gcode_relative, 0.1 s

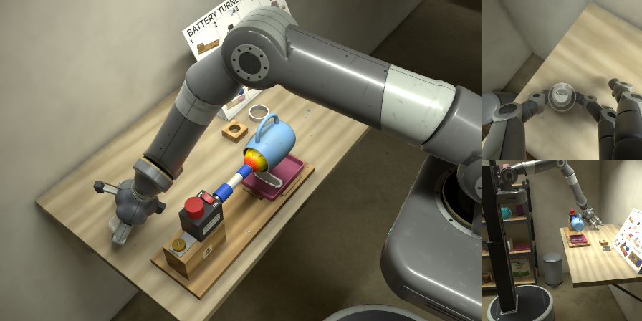R 764 183 32, 45 20 -87, 42 -91 0, 36, tips 0 -31 176, 30 94 177, 0 29 178, -30 95 176. Base. Camera 139 567 1056, 35 -53 -77, -85 -52 -3

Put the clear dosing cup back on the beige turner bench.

G91 G1 X0.0 Y0.5 Z-0.2 A-0.2 B-0.2 C0.0 S41.8
M100 (thumb) 0.0 -1.6 0.0
M100 (middle) 0.0 1.6 0.0
